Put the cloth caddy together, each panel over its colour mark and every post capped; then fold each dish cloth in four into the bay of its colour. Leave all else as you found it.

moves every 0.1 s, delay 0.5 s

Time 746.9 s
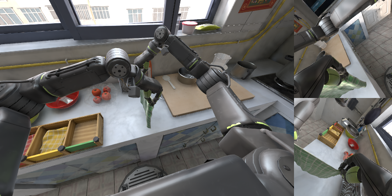C548 R491588364500600500402500480000t518552620i524559626m505540618r490543556l478542551e564565322 L504587315500600499406500467000t512458624i523453624m506449626r490457556l478458551e411554287 E485548

hold
hold
hold
R501498499 L502499499
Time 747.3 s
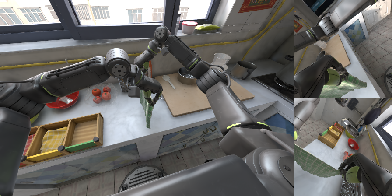C548 R491588364500600500402500480000t518552620i524559626m505540618r490543556l478542551e564565322 L504587315500600499406500467000t512458624i523453624m506449626r490457556l478458551e411554287 E485548

R503499500 L504501499
R508499501500499500500 L506503500500501500500
R511500501500498500500 L509505501
R513500500 L512506502501502500500
R512502500500498500500 L512507502501502500500
R508504500 L509508501
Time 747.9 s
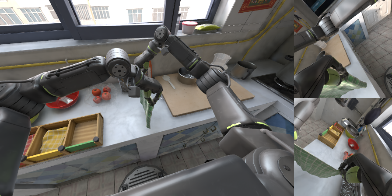C548 R492588364500600500402500480000t518552620i524559626m505540618r490543556l478542551e564565322 L505587315500600499406500467000t512458624i523453624m506449626r490457556l478458551e412554287 E485548

R502506499 L504510500500501500500
R495509497 L497512499
R491511496 L492512498
R489512495 L489511497
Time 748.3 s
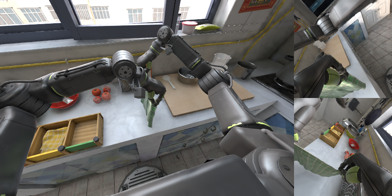C548 R497588365500600500402500478000t518552620i524559626m505540618r490543556l478542551e567565322 L509590316500600500405500469000t512458624i523453624m506449626r490457556l478458551e416556289 E485548

R488512495 L489510496
R488511495 L488511495
R488510496 L487511495
R487510496 L488511495
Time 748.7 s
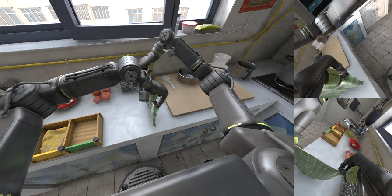C548 R497592365500600500403500477000t518552620i524559626m505540618r490543556l478542551e566567321 L510595317499600500405499470000t512458624i523453624m506449626r490457556l478458551e415559289 E485548

R487511495 L488511495
R488511495 L488512495
R488510496 L487512496
R488510496 L487511496
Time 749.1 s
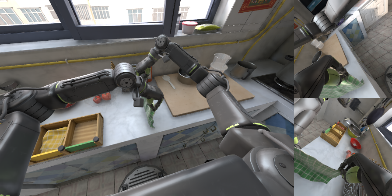C548 R492597364500600500403500477000t518552620i524559626m505540618r490543556l478542551e564570321 L506600316500600500405500470000t512458624i523453624m506449626r490457556l478458551e411562286 E485548

R488510496 L487511496
R487510496 L488511496
R488510496501500500500 L488511496
R489511495 L488511496
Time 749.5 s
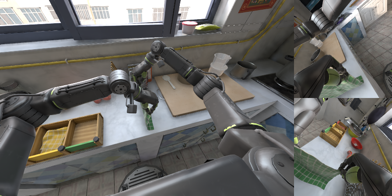C548 R487602362500600500403500477000t518552620i524559626m505540618r490543556l478542551e561573321 L501606314500600500405500470000t512458624i523453624m506449626r490457556l478458551e406566283 E485548

R489511495 L488511495
R489511496 L488510496
R488510496 L488511496
R488510496 L488511496
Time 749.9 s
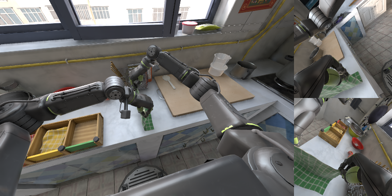C548 R482607361500600500403500477000t518552620i524559626m505540618r490543556l478542551e558575321 L496611313500600500405500470000t512458624i523453624m506449626r490457556l478458551e401569280 E485548

R488511496 L488510495
R489510496e492501500 L490509495
R491507496 L491508496
R495504497 L494506498
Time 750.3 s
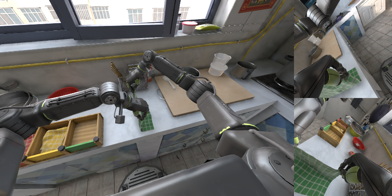C548 R476613360500600500403500477000t518552620i524559626m505540618r490543556l478542551e555578321 L490616312500600500405500470000t512458624i523453624m506449626r490457556l478458551e397572276 E485548

R497503497 L496503498
L498501499
hold
hold
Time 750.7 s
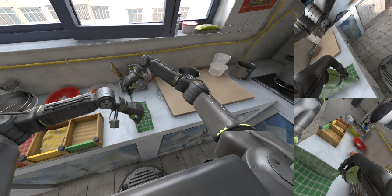C548 R472617358500600500403500477000t518552620i524559626m505540618r490543556l478542551e552579320 L485621310500600500405500470000t512458624i523453624m506449626r490457556l478458551e394574272 E485548

hold
hold
hold
R501499499 L501499499
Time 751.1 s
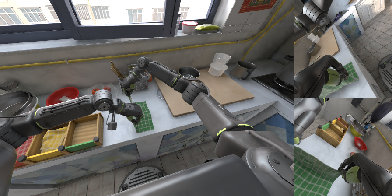C548 R471619358500600500403500477000t518552620i524559626m505540618r490543556l478542551e552579320 L484622310500600500405500470000t512458624i523453624m506449626r490457556l478458551e393574271 E485548

hold
L501499499
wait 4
R502499499 L502499500
R504501500 L504501500
R507503501499500501500 L506503500500500501500e506498506
R509505502499500502500 L508505500499500502500
R512507502499500503500 L510506501499500503500
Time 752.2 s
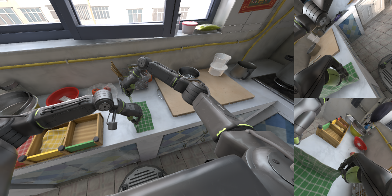C548 R471619358500600500403500477000t518552620i524559626m505540618r490543556l478542551e552579320 L484622310500600500405500470000t512458624i523453624m506449626r490457556l478458551e393574272 E485548

R513507502499500503500 L511507502499500503500
R513508503500500503500 L512507503500500503500
R513508504500500503500 L512507502500500503500
R513509503499500503500 L511508502499500503500
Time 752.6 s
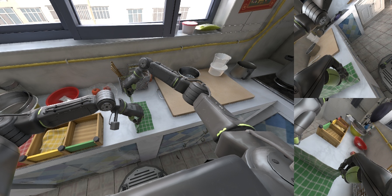C548 R474620359499600499403499477000t518552620i524559626m505540618r490543556l478542551e554580320 L486623310498600499405498470000t512458624i523453624m506449626r490457556l478458551e396574274 E485548

R512509503499500503500 L510508502499500503500
R512510503499500503500 L510508502500500503500
R511510503500500503500 L510508502500500502500
R511510503500500503500 L510509502500500502500
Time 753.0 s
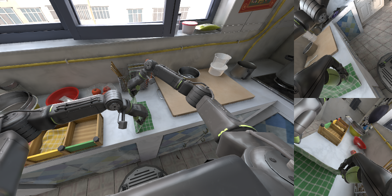C548 R479624361494600498403493477000t518552620i524559626m505540618r490543556l478542551e558584318 L492627312493600498405493470000t512458624i523453624m506449626r490457556l478458551e401575278 E485548

R511511503499500503500 L510509502500500503500
R510511502499500502500 L510510502499500503500
R510511502499500502500 L510510502499500502500
R510511502500500503500 L509510501500500502500
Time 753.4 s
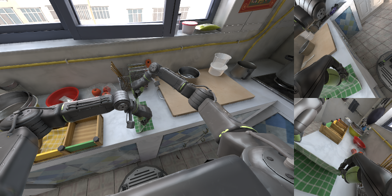C548 R484628362490599497403489477000t518552620i524559626m505540618r490543556l478542551e561586317 L495631313490599497405489470000t512458624i523453624m506449626r490457556l478458551e407576281 E485548

R509511502500500503500 L508509501500500503500
R508512501499500503500 L507510502499500503500
R508511502499500503500 L507510502499500503500
R508512502499500503500 L507511501500500503500
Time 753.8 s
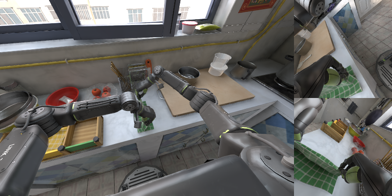C548 R488634364486599496404485477000t518552620i524559626m505540618r490543556l478542551e563589315 L500635315486599495406485471000t512458624i523453624m506449626r490457556l478458551e413578284 E485548

R508512501 L507510500500500502500
R507511500500500502500 L506509500500500502500
R505509500500500502500 L505507500500500502500
R503507500500500502500 L503505500
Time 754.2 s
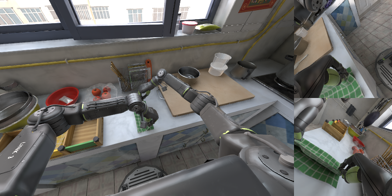C548 R492640365481598495405480477000t518552620i524559626m505540618r490543556l478542551e563592314 L503641316480598494407480471000t512457624i523453624m506449626r490457556l478458551e419579286 E485548

R502504500 L502503499500500501500
hold
hold
hold
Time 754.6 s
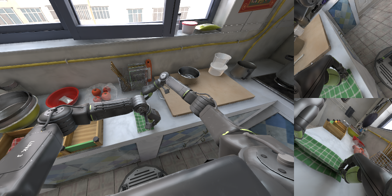C548 R495644366478597494405477477000t518552620i524559626m505540618r490543556l478542551e563594313 L505644316478597494407477471000t512457624i523453624m506449626r490457556l478458551e424581287 E485548

hold
hold
L499500498
R499498499 L498500498
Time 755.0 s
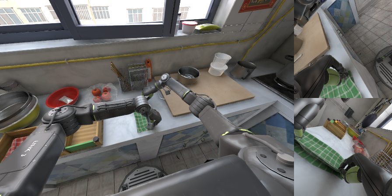C548 R496646366477597494406476477000t518552620i524559626m505540618r490543556l478542551e563594313 L506645317477597493407476471000t512457624i523453624m506448626r490457556l478458551e425581287 E485548

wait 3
R501499499 L501499499
R503500500 L503500500
R505502501 L505500500
R506502501 L506500500
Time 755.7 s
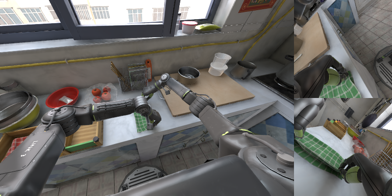C548 R495646366477597494406476477000t518552620i524559626m505540618r490543556l478542551e562594313 L506646316477597493407476471000t512457624i523453624m506448626r490457556l478458551e424582287 E485548

R505501501 L505501500
R503500501 L503501500
R501499500
hold
L500499498
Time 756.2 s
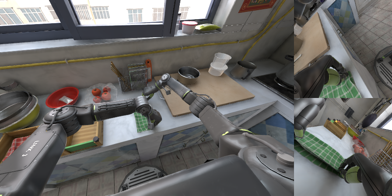C548 R497647367477597494406476477000t518552620i524559626m505540618r490543556l478542551e563594313 L507646317477597493407476471000t512457624i523453624m506449626r490457556l478458551e427582288 E485548

hold
hold
Rt500511494i496483494m500503502r500499502l500499501 Lt506474488i497508496m499512492r500501502l500501501
Rt498496501i498492497m501512505r500499504l501499503 Lt504493496i499497499m500502496r500501503l501502505
